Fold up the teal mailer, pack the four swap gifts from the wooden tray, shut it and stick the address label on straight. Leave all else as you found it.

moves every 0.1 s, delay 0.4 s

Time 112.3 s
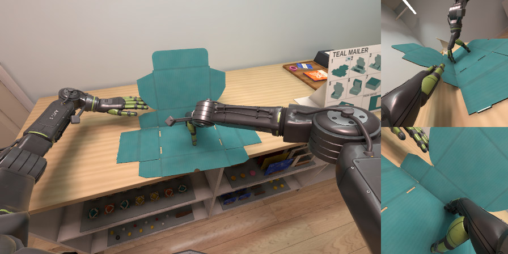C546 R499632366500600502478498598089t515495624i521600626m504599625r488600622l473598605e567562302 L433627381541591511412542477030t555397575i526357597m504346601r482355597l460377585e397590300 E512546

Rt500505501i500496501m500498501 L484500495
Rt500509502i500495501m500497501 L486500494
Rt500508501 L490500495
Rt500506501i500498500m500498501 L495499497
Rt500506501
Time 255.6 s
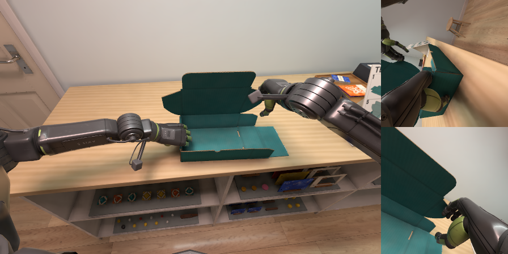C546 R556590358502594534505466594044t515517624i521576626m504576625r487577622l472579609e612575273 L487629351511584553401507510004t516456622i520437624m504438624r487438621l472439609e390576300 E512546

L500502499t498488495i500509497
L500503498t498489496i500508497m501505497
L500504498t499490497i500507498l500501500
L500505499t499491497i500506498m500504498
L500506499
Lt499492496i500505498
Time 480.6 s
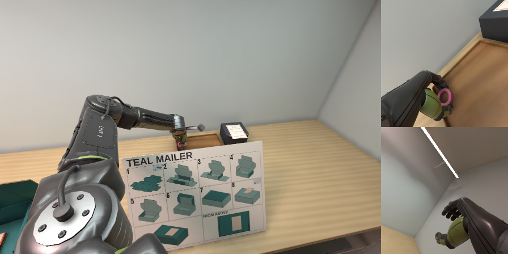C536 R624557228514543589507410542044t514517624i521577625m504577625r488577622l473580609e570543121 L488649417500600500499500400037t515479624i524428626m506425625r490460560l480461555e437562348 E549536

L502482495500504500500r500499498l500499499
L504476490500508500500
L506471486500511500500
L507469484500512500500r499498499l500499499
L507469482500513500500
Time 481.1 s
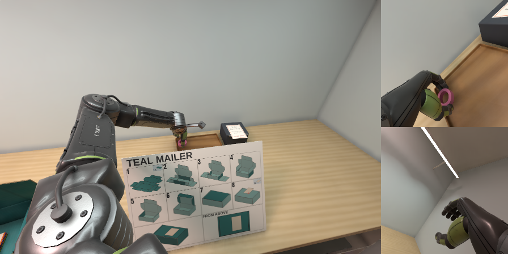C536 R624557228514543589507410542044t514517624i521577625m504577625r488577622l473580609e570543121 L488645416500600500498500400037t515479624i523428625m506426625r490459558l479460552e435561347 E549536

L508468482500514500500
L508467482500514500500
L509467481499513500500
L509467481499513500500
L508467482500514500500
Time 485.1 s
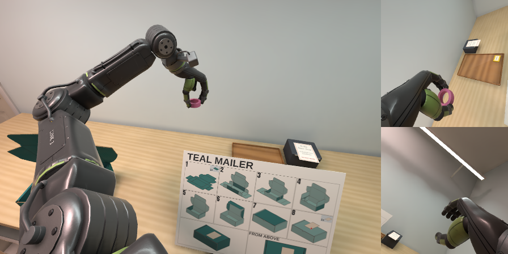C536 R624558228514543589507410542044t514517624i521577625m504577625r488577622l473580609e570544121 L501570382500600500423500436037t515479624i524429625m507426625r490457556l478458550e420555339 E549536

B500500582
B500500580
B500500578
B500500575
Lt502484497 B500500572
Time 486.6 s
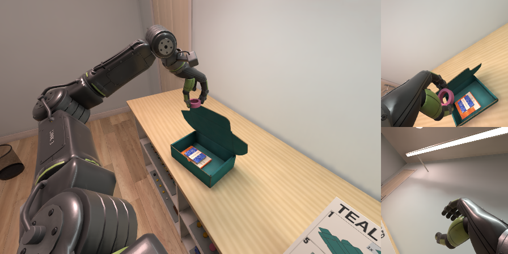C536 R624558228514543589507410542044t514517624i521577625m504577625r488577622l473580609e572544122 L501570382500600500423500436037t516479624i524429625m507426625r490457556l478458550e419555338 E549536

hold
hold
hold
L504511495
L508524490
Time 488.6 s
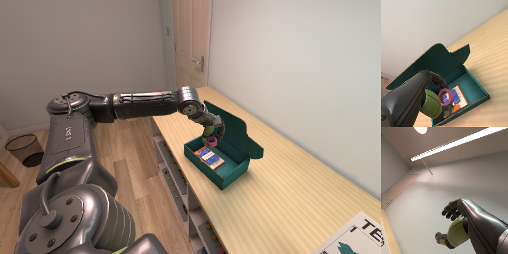C536 R624558228514543589507410542044t514517624i521577625m504577625r488577622l473580609e570544121 L518607373500600500422500437037t516479624i524429625m507426625r490457556l478458550e425558342 E549536

L520529502
L517530505i499506499m499510496
L513531506
L510529506e520507505
L508525505
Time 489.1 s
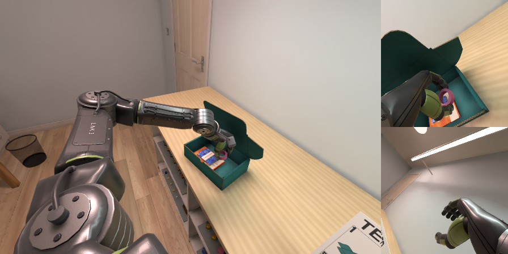C536 R624558228514543589507410542044t514517624i521577625m504577625r488577622l473580609e570544121 L531626373499600500422500437037t516479624i524429625m507426625r490457556l478458550e438559348 E549536

L505520502
L503516500
L502513500
L501512500
L500509500t500483496m500509497
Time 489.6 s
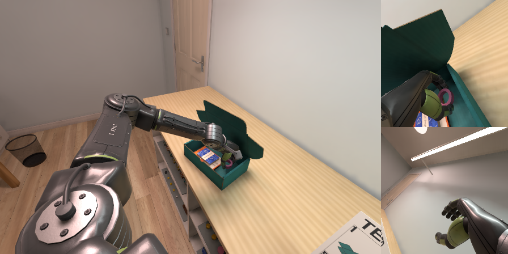C536 R624558228514543589507410542044t514517624i521577625m504577625r488577622l473580609e569544121 L538642376499600500422500437037t516480624i523429625m506427624r490457556l478458550e450563351 E549536

L499505501
L499502501
hold
hold
hold
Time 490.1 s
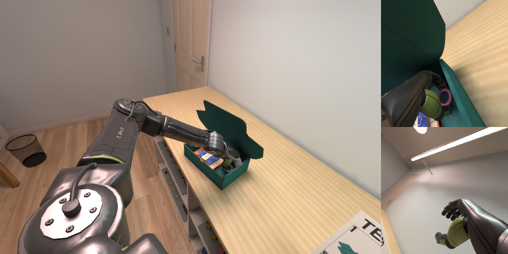C536 R624557228514543589507410542044t514517624i521577625m504577625r488577622l473580609e570544121 L540650377500600500422500437037t516480624i523429625m506427624r490457556l478458550e453567352 E549536

L499500500t500491499i500503500m500505499
Lt500499500i500499500m500501500
L499499500t500502500i500498500m500498500
L498497499t500504500i500496500m500496500
L498493499t500508500i500491500m500492500r500501502l500501501
L498488499t499507500m500492500r501504503l501502505
L498484499t499504500m500496501r500501505l500501504
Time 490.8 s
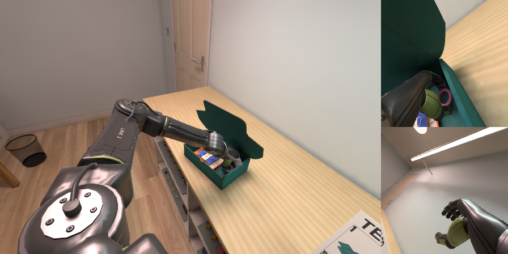C536 R624557228514543589507410542044t514517624i521577625m504577625r488577622l473580609e570544121 L540650377500600500422500437038t516480624i524429625m506426624r490457556l478458550e453567352 E549536

L498481499m500500501r500501504l501502504
L496476497r500499505l500501504
L493471496t500499500m500501500l501501504
L488468493r500499503l500500503e482486497
L483466492t500498500i500501500m500501500r500501503
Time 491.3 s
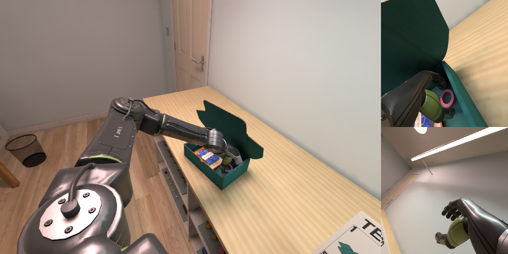C536 R624557228514543589507410542044t514517624i521577625m504577625r488577622l473580609e569544121 L540647377500600501422500437055t516488624i524419625m506418625r490460558l478460553e451565352 E549536

L479465494t500499500r500501502l500500501
L477467496t500499500
L476467498
L476467499t500499500m500501500
L477469500
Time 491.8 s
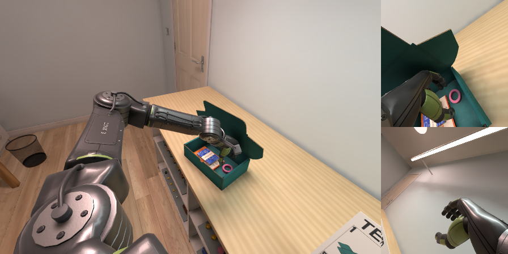C536 R624558228514543589507410542044t514517624i521577625m504577625r488577622l473580609e569544121 L535631374500600501422501437054t515488624i524419625m506419625r490459565l479461559e442560350 E549536

L478471500t500499500i500501500
L480472501
L482473501t500499500m500501500
L483472503
L484470505
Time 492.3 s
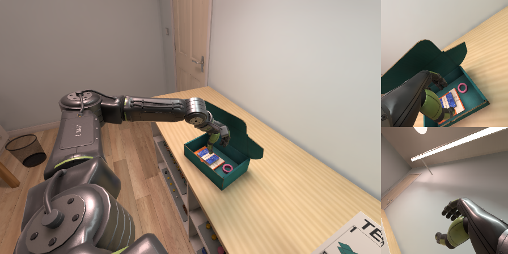C536 R624558228514543589507410542044t514517624i521577625m504577625r488577622l473580609e570544121 L522613373500600501422501437052t515487624i524419625m506420626r490460566l479461560e428558344 E549536

L486467507i500501500
L487464508t500499500m500501500
L489461509500499500500
L490459511
L489457512i500501500
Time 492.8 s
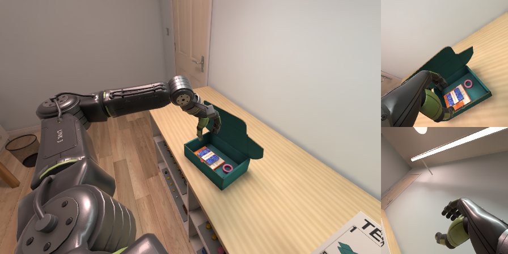C536 R624558228514543589507410542044t514517624i521577625m504577625r488577622l473580609e570544121 L512598375500600501422500437050t515486624i524420625m506421626r490460566l479461560e420558339 E549536

L489458512
L493474508
hold
hold
hold
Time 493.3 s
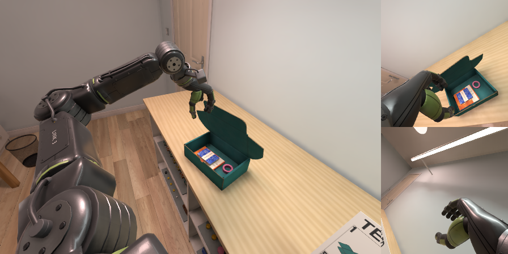C536 R624558228514543589507410542044t514517624i521577625m504577625r488577622l473580609e570544121 L506576380500600501423501437048t516485624i524421625m506422626r490460566l479461560e421556340 E549536

hold
hold
L499499500
hold
L499499500500499500500
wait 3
B500500496
B500500489
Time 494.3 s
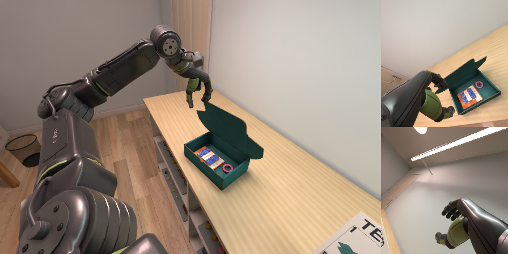C536 R624558228514543589507410542044t514517624i521577625m504577625r488577622l473580609e570544121 L504570382500600501423500436048t516485624i524422625m506422626r490460566l479461560e422554340 E549536

B500500481
B500500474
B500500466
B500500459
B500500452
B500499446
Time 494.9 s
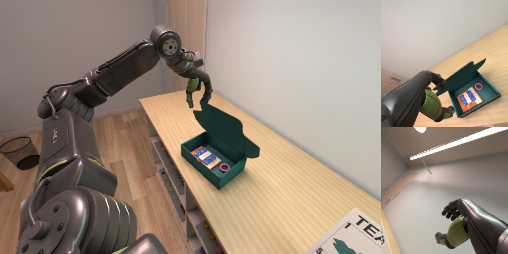C536 R624558228514543589507410542044t514517624i521577625m504577625r488577622l473580609e569544120 L504570382500600501423500436048t516485624i524422625m506422626r490460566l479461560e423554341 E549536

B500499440
B500500435
B500500431
B500499427
B500499424
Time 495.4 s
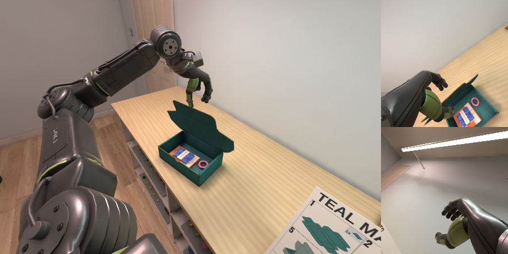C536 R624558228514543589507410542044t514517624i521577625m504577625r488577622l473580609e570544121 L504570382500600500423500436048t516485624i524422625m506422626r490460566l479461560e423554340 E549536

B500500421
B500500419
B500500418
B500499418
B500499418
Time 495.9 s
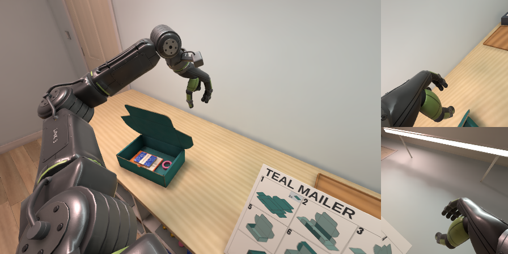C536 R624558228514543589507410542044t514517624i521577625m504577625r488577622l473580609e570544121 L504570382500600500423500436048t516485624i524422625m506422626r490460566l479461560e423554340 E549536

B500500420
B500500421
B500499424
B500499428
B500500432
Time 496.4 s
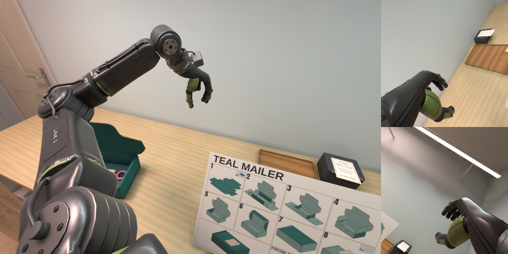C536 R624558228514543589507410542044t514517624i521577625m504577625r488577622l473580609e570544121 L504570382500600500423500436048t516485624i524422625m506422626r490460566l479461560e423554340 E549536

B500500436
B500500442
B500500448
B500500455
B500499462
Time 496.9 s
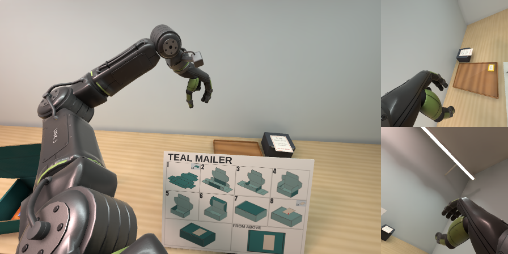C536 R624558228514543589507410542044t514517624i521577625m504577625r488577622l473580609e570544121 L504570382500600500423500436048t516485624i524422625m506422626r490460566l479461560e422554341 E549536

B500499469
B500500476
B500500483
B500500491
hold
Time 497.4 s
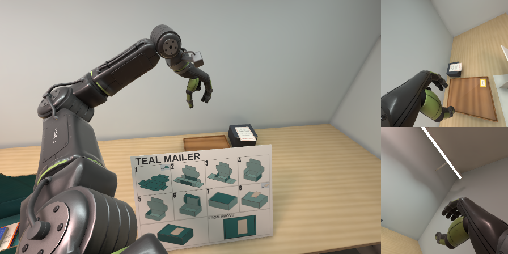C536 R624558228514543589507410542044t514517624i521577625m504577625r488577622l473580609e569544120 L504570382500600500423500436048t516485624i524422625m506422626r490460566l479461560e424554341 E549536

hold
hold
L503503499499502500500
L510512498497507501500
L520524496495513502500
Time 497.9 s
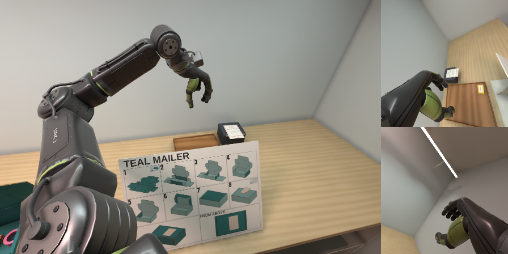C536 R624558228514543589507410542044t514517624i521577625m504577625r488577622l473580609e570544121 L504570382500600501423500436048t516485624i524422625m506422626r490460566l479461560e422554341 E549536

L529537494493519501500
L533548494491522499500e520497510
L535556494491522498500
L533560496492519496500e525500511
L528565498494515494500e526501511
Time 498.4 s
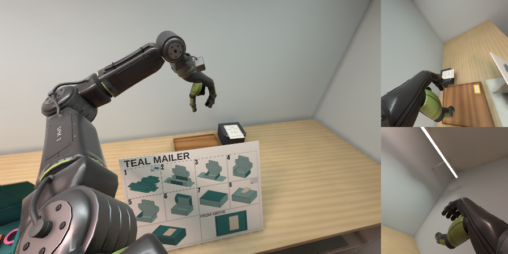C536 R624558228514543589507410542044t514517624i521577625m504577625r488577622l473580609e570544121 L509575381498600496417496445048t516485624i524422625m506422626r490460566l479461560e425554342 E549536

L521565504498511494500e525503509
L513563509501507495500e525506508
L507557512504504497500e523508507
L501547513506502498500e518508505
L498535511506501499500e514504503
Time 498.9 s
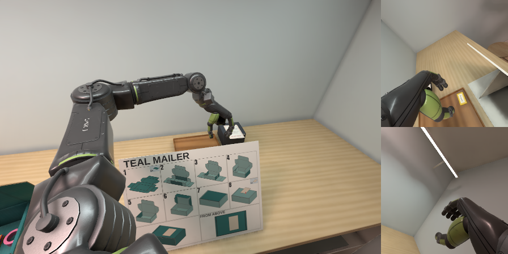C536 R624558228514543589507410542044t514517624i521577625m504577625r488577622l473580609e570544121 L527607378498598482402495480048t516485624i524422625m506422626r490460566l479461560e438554348 E549536

L496524508504500500500
L498509504
hold
L499499499501500500500
hold
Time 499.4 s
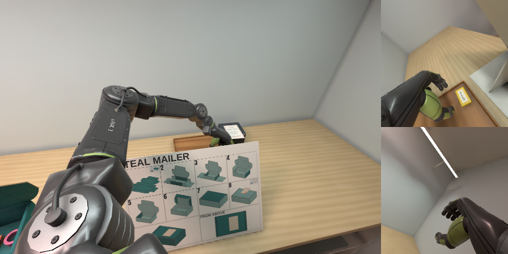C536 R624558228514543589507410542044t514517624i521577625m504577625r488577622l473580609e570544120 L530636385501599487401500488048t515485624i524422625m506422626r490460566l479461560e449557351 E549536

Lt499501500i500499500m500499500
L500502495501499500500t499504500i500496500m500496500
L500507487502498500500t500501500i500499500m500499500
L500510483502498500500t500507500i500493500m500493500e493502499
L501510484502498500500
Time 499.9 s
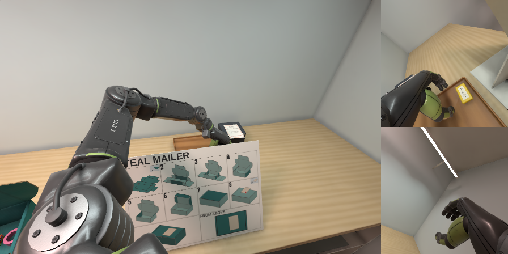C536 R624557228514543589507410542044t514517624i521577625m504577625r488577622l473580609e570544121 L530638386501599490401500488048t516485624i524422625m506422626r490460566l479461560e450558352 E549536

L501510487e497505500
L501509489501499500500
L500508491
Re500500500 L500506493e499506500
L499504495
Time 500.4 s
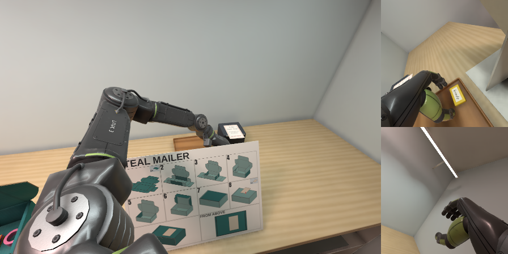C536 R624558228514543589507410542044t514517624i521577625m504577625r488577622l473580609e570544121 L531643380501600492401500485060t515491624i524415625m506415626r490460566l479461560e448558351 E549536

L499501498
hold
hold
hold
hold
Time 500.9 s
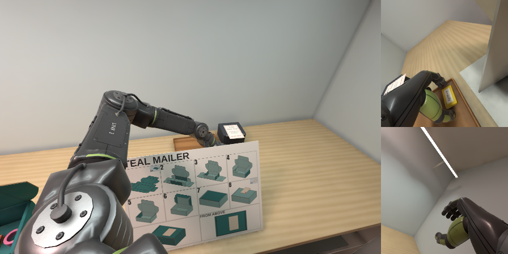C536 R624558228514543589507410542044t514517624i521577625m504577625r488577622l473580609e570544121 L531647376501600493401500484064t515492624i524414625m506414625r490460566l479461560e447561351 E549536

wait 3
L500500499
L500502499
L499504499
L499503499
L499502499
L499502500t500498500i500501500m500501500
Lt500493500i500503500m500502500r500500499l500500499
L500501500t501488499i500505500m500504499r500500497l500500497
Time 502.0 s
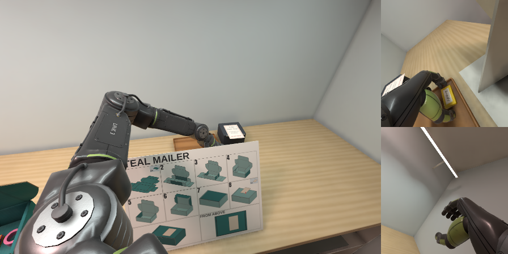C536 R624558228514543589507410542044t514517624i521577625m504577625r488577622l473580609e570544121 L531648376501600493401500484064t515492624i524414625m506414625r490460566l479461560e448561351 E549536

L500502499t501484499i500508500m500507499l501500497
Lt501485498i500509499m500508499r500500497l501499497
L499501499t500504500i500501500m500500501r500500502l500500502
Li500501500m500501501r500500502
Lt500504500
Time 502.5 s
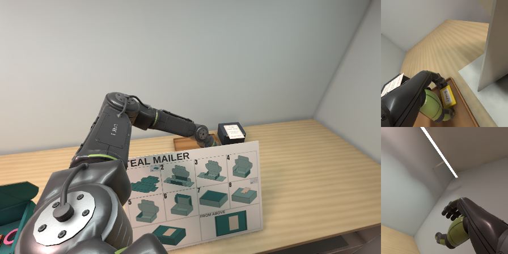C536 R624558228514543589507410542044t514517624i521577625m504577625r488577622l473580609e570544121 L531649376501600493401500484055t515486624i524417625m506417625r490460565l479461558e448562351 E549536

Lr500500502l500500501
hold
Lt500499500
hold
hold
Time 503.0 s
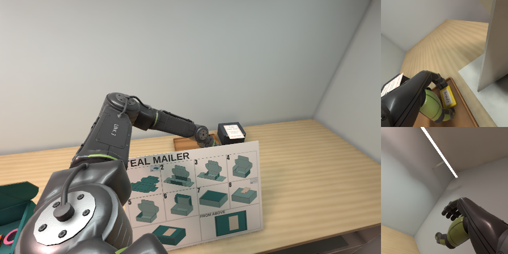C536 R624558228514543589507410542044t514517624i521577625m504577625r488577622l473580609e570544121 L531650376501600493401500484054t515488624i524419625m506419625r490460565l479461559e448562351 E549536

L499501500501500501500t500496500i500502500m500502500
L499501500502500501500t500490500i500505500m500505499r500500498l500500499
Lt501485499i499507500m500507499r500500497l501500497
L499500499501500500500t501485498i499507499
Lt501485498i499508499m500508499r500500497l501499497
Lr500500497l501500498
L499500500l500500498
Lr500500497l500500498
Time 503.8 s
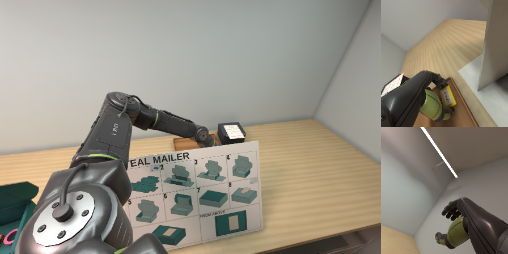C536 R624558228514543589507410542044t514517624i521577625m504577625r488577622l473580609e570544121 L531650376501600495401500484051t515487624i524421625m506420625r490460565l479461559e448562352 E549536

hold
Lr500500497l500499498
hold
L499499500
L498497500t500485498r499499499l500499499
L499494500
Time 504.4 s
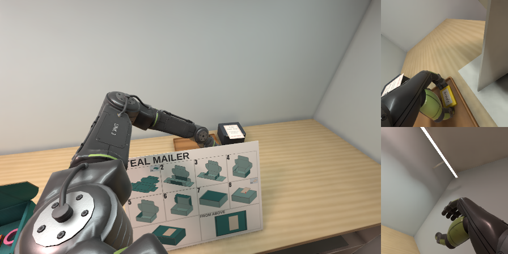C536 R624558228514543589507410542044t514517624i521577625m504577625r488577622l473580609e570544121 L531650376501600496401500484050t515486624i523421625m507421625r491460559l479460553e448562351 E549536

L499492501
L498490502r500499499l500499499
L498488503499500500500
L496486506498499500500
L494486508498499500500t501485498r500498499
L496490505
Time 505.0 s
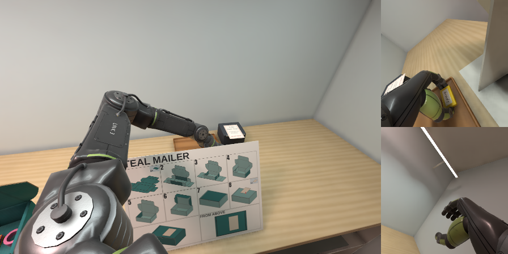C536 R624558228514543589507410542044t514517624i521577625m504577625r488577622l473580609e570544121 L531648376501600496401500484050t515486624i523421625m507421625r490459557l479459552e448561351 E549536

hold
hold
hold
L494489508500497500500
L489479516500495500500
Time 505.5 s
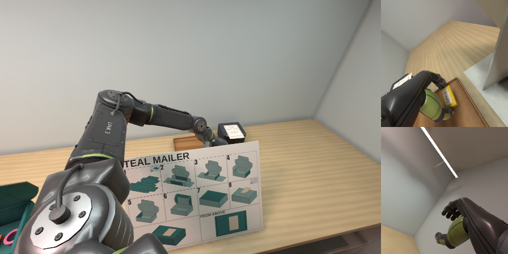C536 R624558228514543589507410542044t514517624i521577625m504577625r488577622l473580609e570544121 L529642379501600493402500483050t515486624i523421625m507421625r490457556l478458551e445560351 E549536

L486474518500494500500
L485473515500494500500
L484470512500493500500
L482468510500491500500
L481465508501491500500
L481462506501491500500
